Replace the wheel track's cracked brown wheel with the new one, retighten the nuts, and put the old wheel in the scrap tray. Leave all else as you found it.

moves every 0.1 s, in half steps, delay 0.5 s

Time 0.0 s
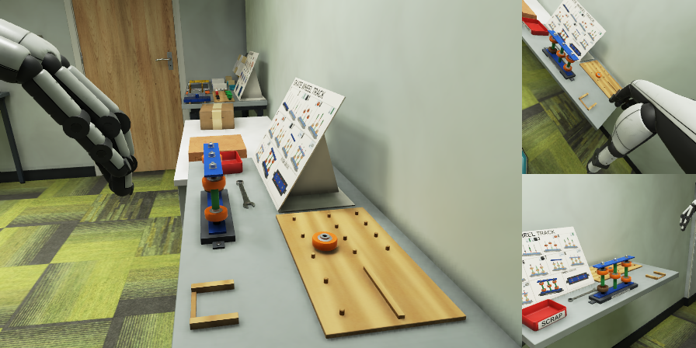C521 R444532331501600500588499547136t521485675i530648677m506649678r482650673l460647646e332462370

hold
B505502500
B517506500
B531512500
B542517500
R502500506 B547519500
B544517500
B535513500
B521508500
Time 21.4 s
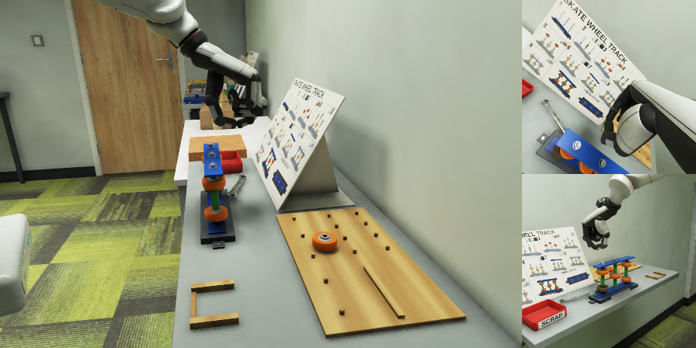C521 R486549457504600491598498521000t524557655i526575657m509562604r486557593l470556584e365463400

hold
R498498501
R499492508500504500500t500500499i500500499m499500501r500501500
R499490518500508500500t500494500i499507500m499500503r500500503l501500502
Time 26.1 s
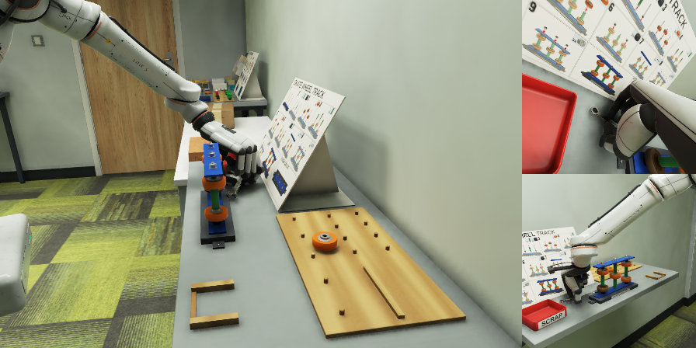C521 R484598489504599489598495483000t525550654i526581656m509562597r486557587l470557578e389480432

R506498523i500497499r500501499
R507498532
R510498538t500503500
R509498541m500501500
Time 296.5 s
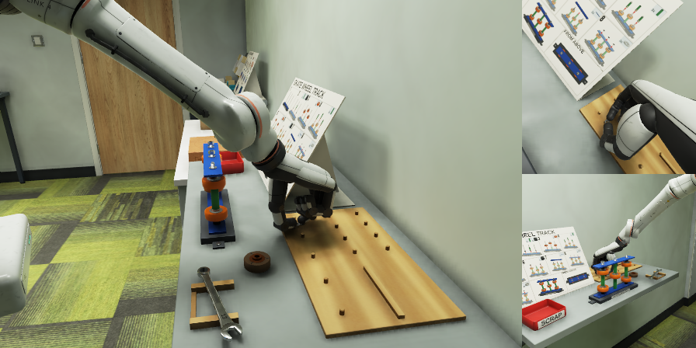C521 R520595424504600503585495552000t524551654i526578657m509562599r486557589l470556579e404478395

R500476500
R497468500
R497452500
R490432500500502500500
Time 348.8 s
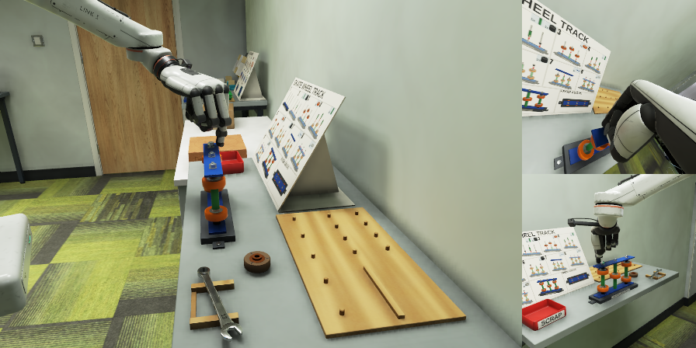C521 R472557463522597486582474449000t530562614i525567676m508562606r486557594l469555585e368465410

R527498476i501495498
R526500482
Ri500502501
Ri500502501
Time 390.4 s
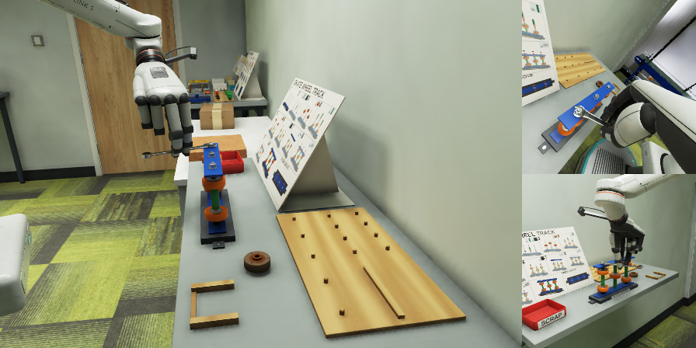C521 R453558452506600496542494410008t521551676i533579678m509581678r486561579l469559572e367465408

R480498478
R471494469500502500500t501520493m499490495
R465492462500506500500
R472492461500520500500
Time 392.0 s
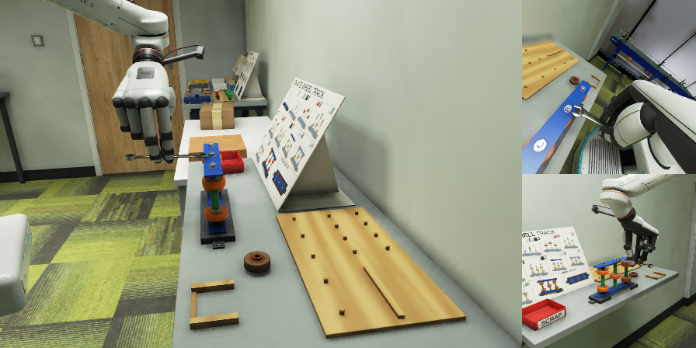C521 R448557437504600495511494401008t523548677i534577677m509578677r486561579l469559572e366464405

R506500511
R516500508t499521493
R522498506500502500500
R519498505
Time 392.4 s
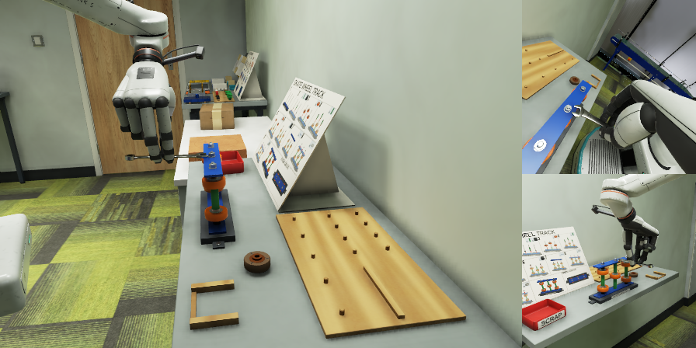C521 R448557437504600495510494401008t523548677i534577677m509578677r486561579l469559572e366464405

R512500503502500499500
hold
R500498503502506499500
R499498511500516500500
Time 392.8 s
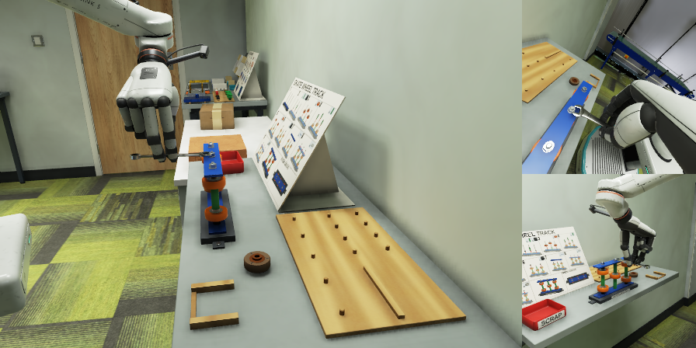C521 R450557440506600494505494400008t522548677i534577677m509578677r486561579l469559572e368465407

R500500516500524500500
R500500520500528500500
R502500522500530500500
R503500520500532500500
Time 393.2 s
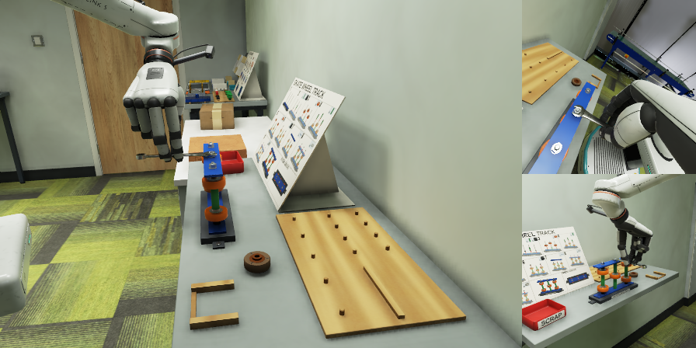C521 R452558441506600495504494400008t522548677i534577677m509578677r486561579l469559572e370465409

R505500519500532500500
R506498518502530499500
R504500512502518499500
hold
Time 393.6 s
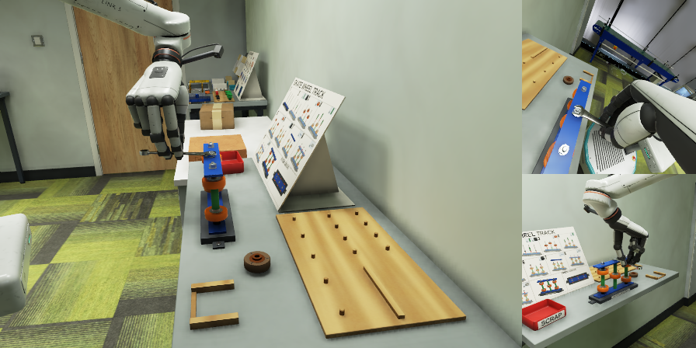C521 R452557445505600493485494401008t522548677i534577677m509578677r486561579l469559572e375468414

hold
hold
R502498503500506500500
R503498508500512500500
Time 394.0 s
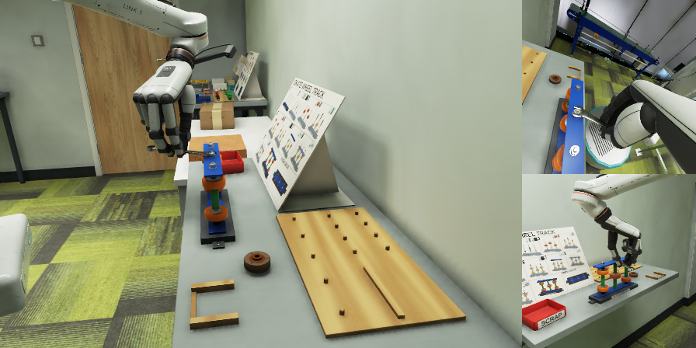C521 R453558449504600492463494407008t521549676i534577678m509579677r486561579l469559572e383472419

hold
R501498502
hold
hold
R502498503500508500500
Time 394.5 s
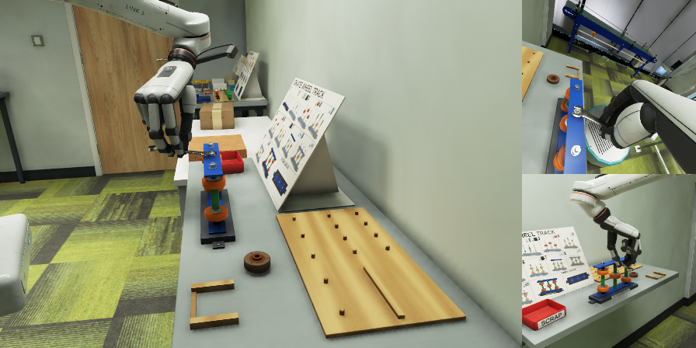C521 R453558449504600492460494409008t521549676i534577678m509579677r486561579l469559572e384473420

R505498506500512500500
R505500506500508500500
hold
hold
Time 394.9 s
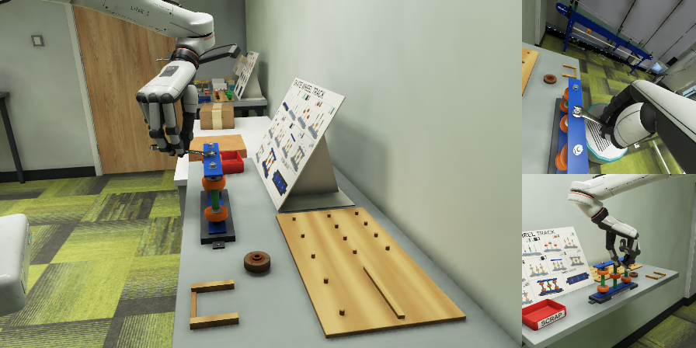C521 R453558450503600492457494410008t521549676i534578678m509579677r486561579l469559572e385474421

hold
R502498503502506499500
R505498506502512499500
R505498506
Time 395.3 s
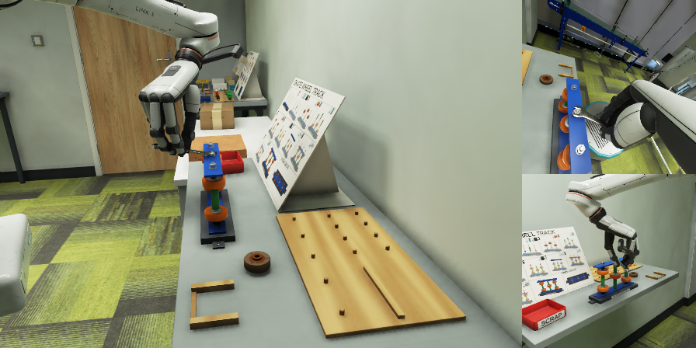C521 R454558451503600491451494413008t521549676i534578678m509579677r486561579l469559572e388475422

R502498503501502502500
hold
hold
R502498503502504499500
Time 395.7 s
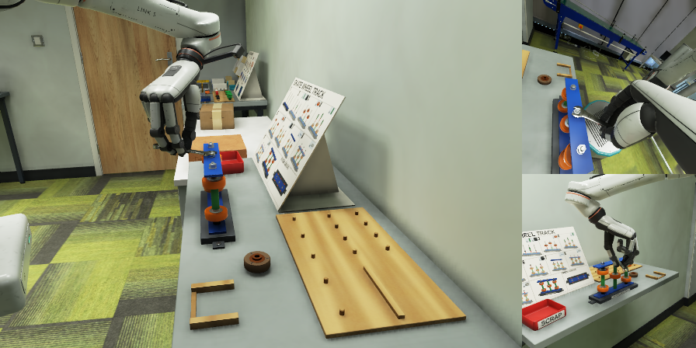C521 R454558452503600492447494415008t521549676i534578678m509579677r486561579l469559572e389476423

R505498506500508497500
R504498505500506500500
R503498500500502500500
hold
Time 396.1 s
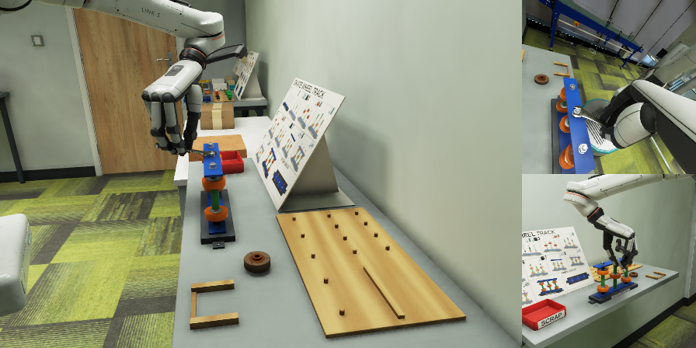C521 R454558452502600492446494416008t521550676i534578678m509579677r486561579l469559572e390476423

hold
R504498502500502500500
R504498505500506500500
hold
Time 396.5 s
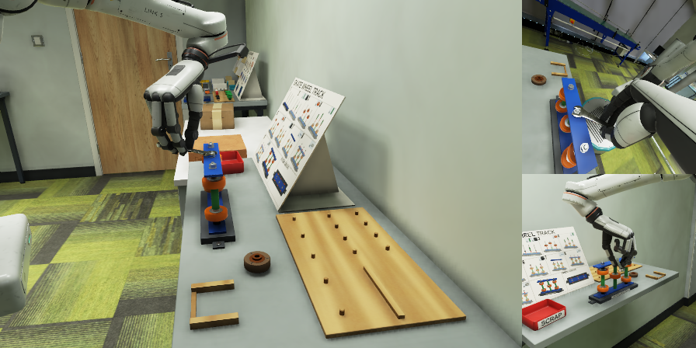C521 R455558453501600492442494419008t521550676i534578678m509580677r486561579l469559572e391477424

Rt500519494m499489495
R502498499
hold
R502498499502500499500
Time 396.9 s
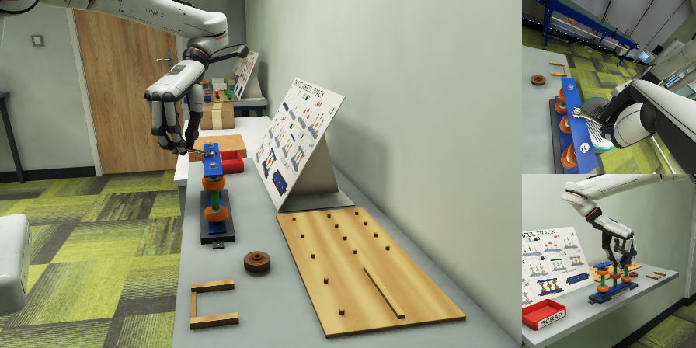C521 R455558453501600491441494420008t521550676i534578678m509580677r486561579l469559572e391477424

R503498500502502499500
R504498502500504500500
R502498503500504500500
hold
R503498500
hold
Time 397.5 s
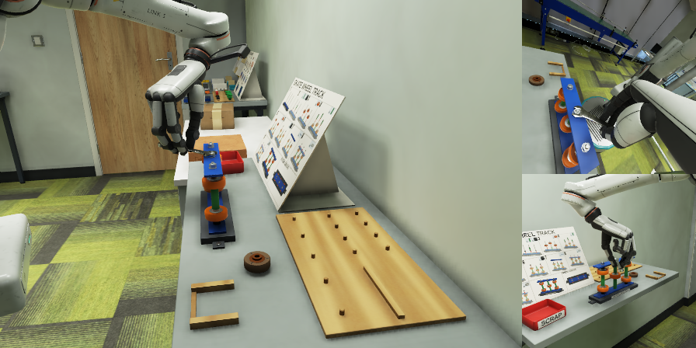C521 R455558454501600492440494420008t521550676i534578678m509580677r486561579l469559572e392478424

hold
R504498502502502499500
R504498505502504499500
R504498502500504500500
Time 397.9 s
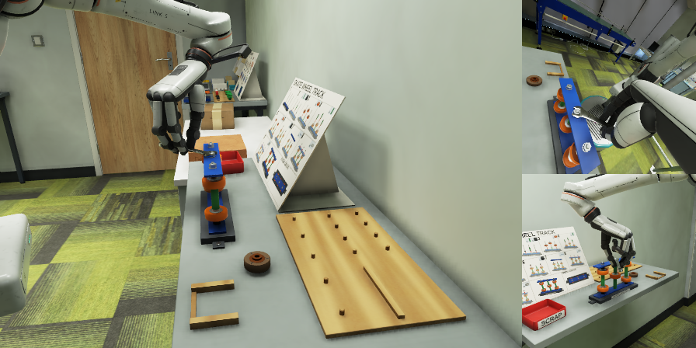C521 R455558454501600492437494422008t521550676i534578678m509580677r486561579l469559572e393478424

hold
hold
hold
R504498502502502499500
R505498503502506499500
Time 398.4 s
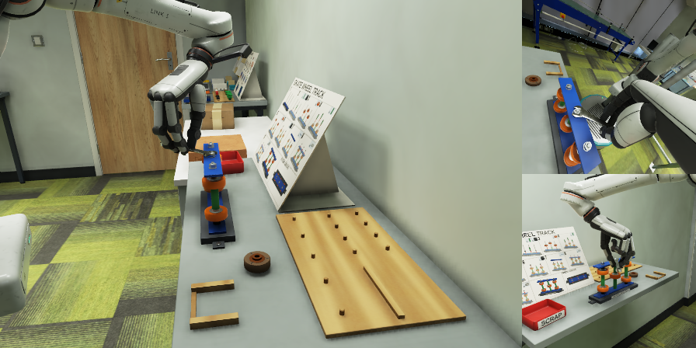C521 R455558454501600492436494424008t521550676i534578678m509580677r486561579l469559572e393479425

hold
R503498500500502500500
hold
R503498500
hold
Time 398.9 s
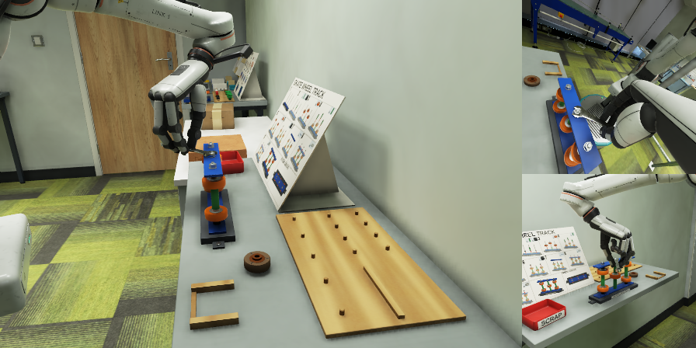C521 R456558455501600492435494425008t521550676i534578678m509580677r486561579l469559572e394479425

hold
hold
hold
hold
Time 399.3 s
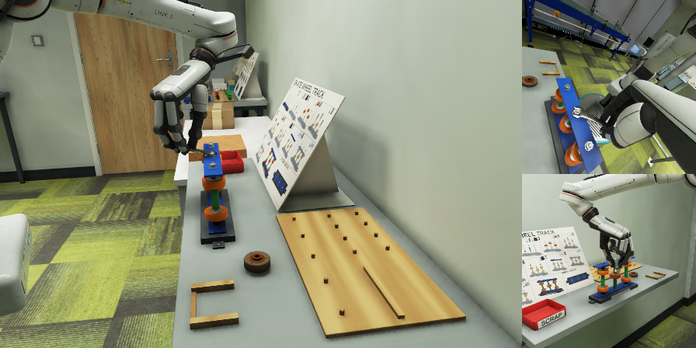C521 R456558455500600492432494426008t521550676i534578678m509580677r486561579l469559572e395480425

R502498499500496497500
R499498496500492497500t501518494i497487494m500488494
R499498496500492500500
R498498494500492500500
R495498497500494500500
R490496497500496500500
R484496502500496500500
R475496507
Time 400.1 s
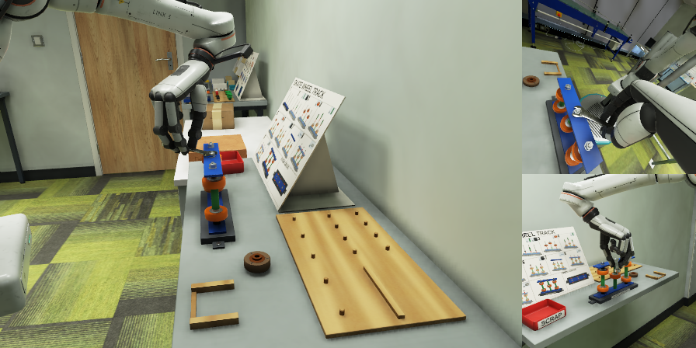C521 R456558455501600492434495425008t521550676i534578678m509580677r486561579l469559572e394479425

R467496503500494500500
R465496497500486500500i497488496m498491496
R469494483500474500500
R473494468501464502500
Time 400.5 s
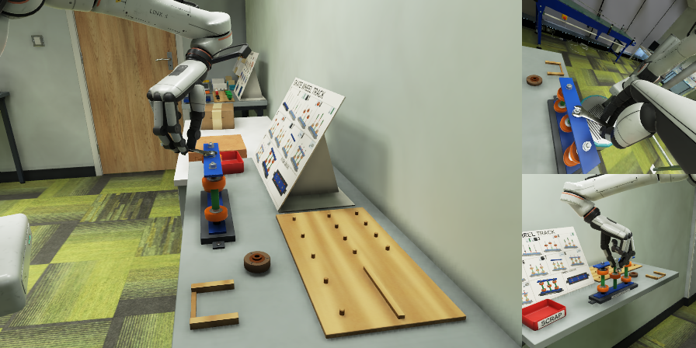C521 R455558454501600492438494422008t521549676i533577677m510579677r486561579l469559572e392478424

R480496458501456502500
R487496451500452500500
R493496452498452501500
R495496451498452501500
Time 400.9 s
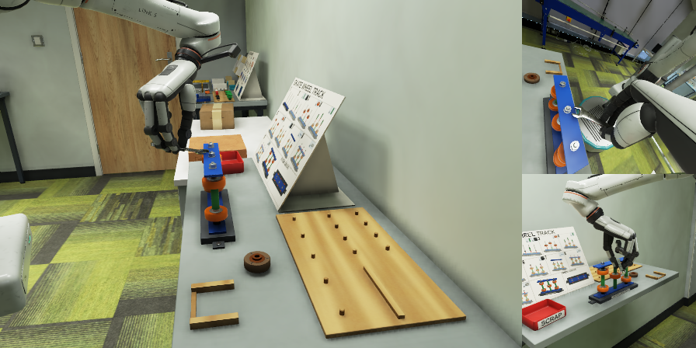C521 R449557455502600492442495418008t521549676i533577677m509578676r486561579l469559572e387475423

R500498452499452498500
R506498452499452498500
R511498453497452500500
R515496455500454500500
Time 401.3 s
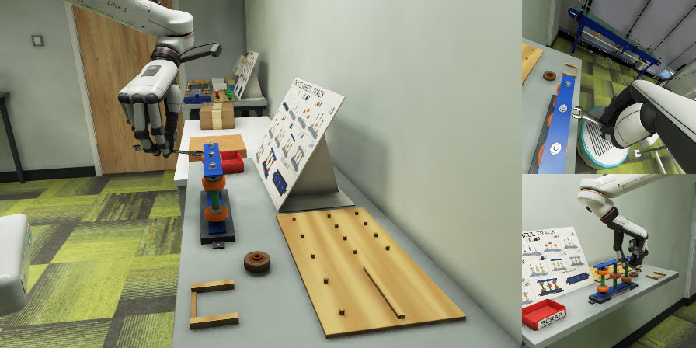C521 R445557447505600494471495404008t521549676i532577677m508578677r486561579l469559572e376468415

R518496468500462500500
R520498477499468498500
R514498489499482498500
hold
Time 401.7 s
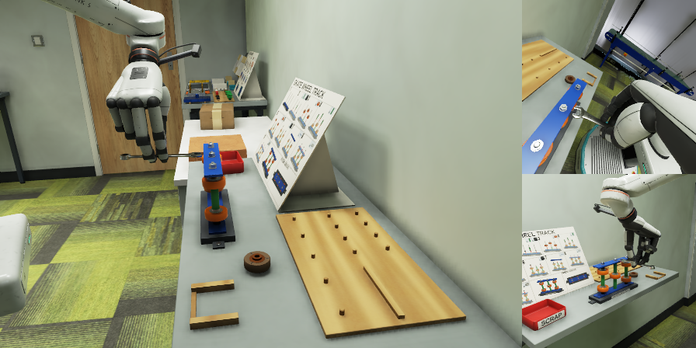C521 R445557437507600496508495400008t521549676i532577677m508578677r486561579l469559572e364463403

hold
R499500498
hold
hold
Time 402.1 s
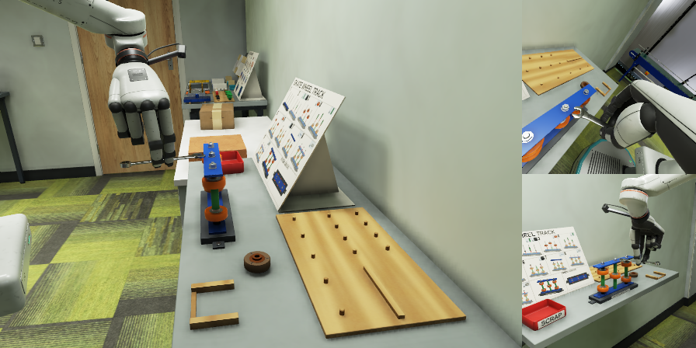C521 R449557430507600497538495408008t521549676i532577677m508579677r486561579l469559572e355462395

hold
R511500504500504497500
R523502513501506494500
R525502516502504496500
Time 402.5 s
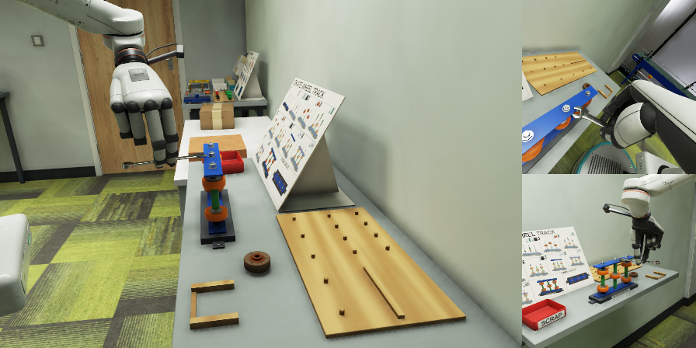C521 R450557430508600497540495408008t521549676i532577677m508579677r486561579l469559572e355462394

R520500515
R512498509
R502498503500502500500
R498498504502508499500
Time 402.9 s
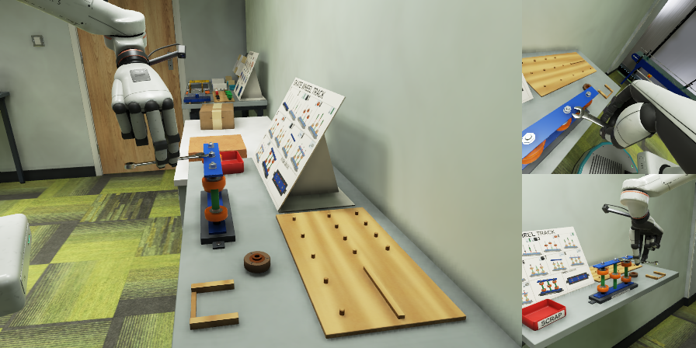C521 R452557431510599497537494407008t520549676i532577677m508579677r486561579l469559572e357462396

R496500508502514499500
R495500509500516500500
R496500508500514500500
hold
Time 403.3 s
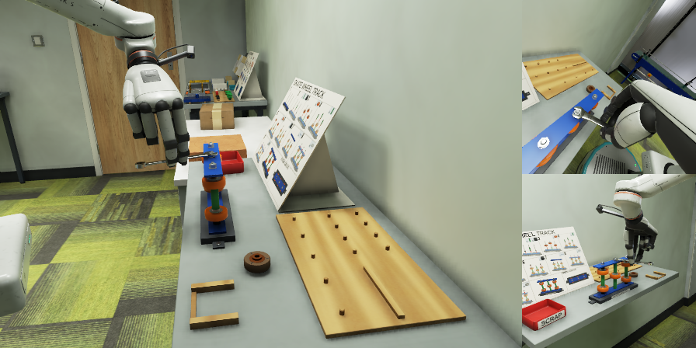C521 R455558434510599498537494407008t520549676i532577677m508579677r486561579l469559572e360462398

R498500504
hold
Rm500488494
hold
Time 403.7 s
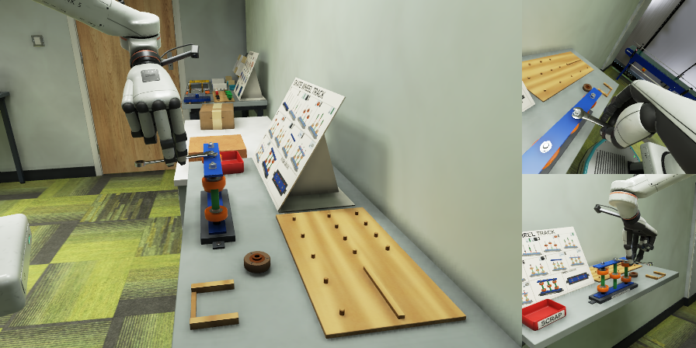C521 R454558435510599497526494404008t520550676i533577678m508580677r486561579l469559572e363463401

R497498505500504500500
R496498508500506500500
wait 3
R498500504501498502500t503517495i498487495m499486494
R500500503501494502500
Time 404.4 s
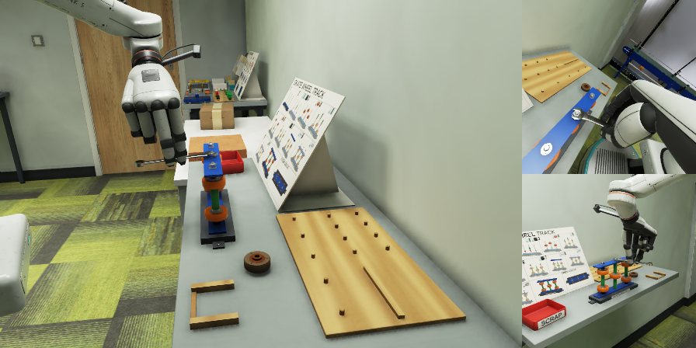C521 R454558435510599496523494403008t520550676i533578678m509581677r486561579l469559572e364463402

R500498500502492499500
R500498500502492499500
R502500499500492500500
R503500498500492500500
R502498496500494500500
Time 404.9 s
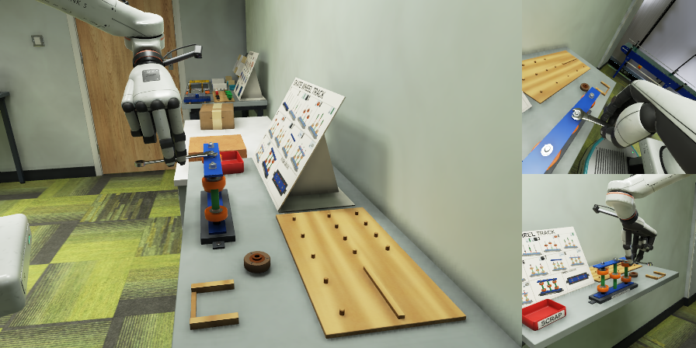C521 R454558435510599496523494403008t520551676i533578678m510581678r486561579l469559572e364463403

R502498496500494500500t503519494m498489495
R501498494500494500500
R497498492502494499500
R490498487
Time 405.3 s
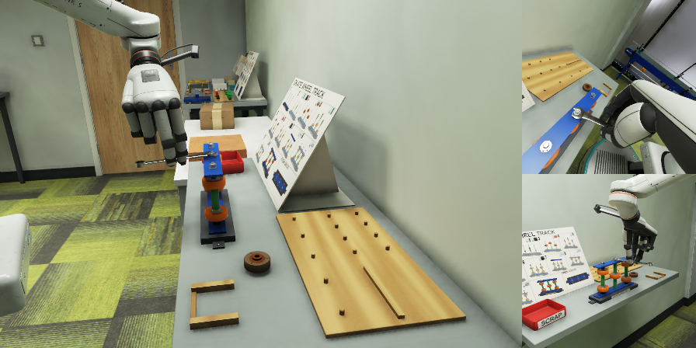C521 R454558435510599497529494404008t520550676i533578678m510580677r486561579l469559572e362463401

R482498484
R474496477
R471494472498498501500
R483492462498492501500
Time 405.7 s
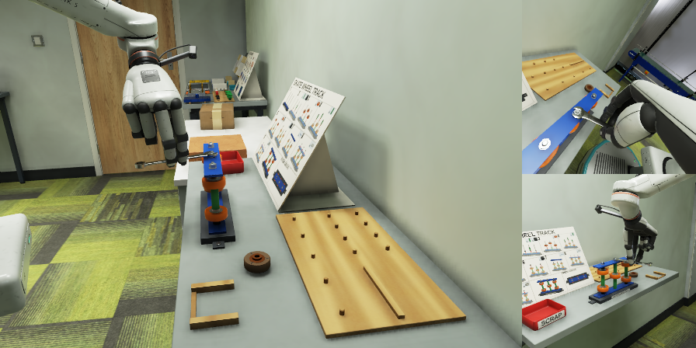C521 R455558434510599497533494406008t521549677i533577678m508579677r486561579l469559572e361463400

R500494452500482500500
R522496434500466500500
R537498420500456500500
R545498411500450500500
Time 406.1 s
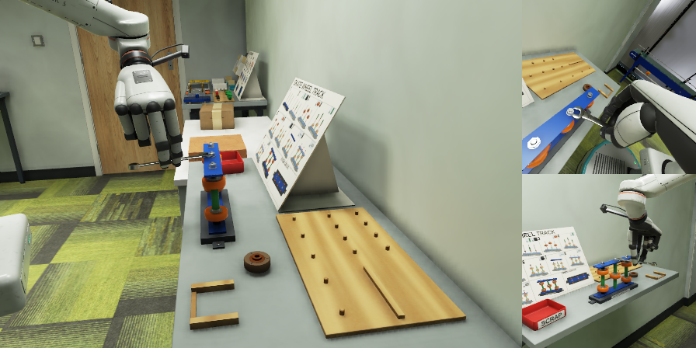C521 R451558431511599498535495406008t521549677i533577678m508579677r486561579l469559572e356462396

R543496413500450500500
R539496426500458497500
R532496444499466496500
R525500473499478496500
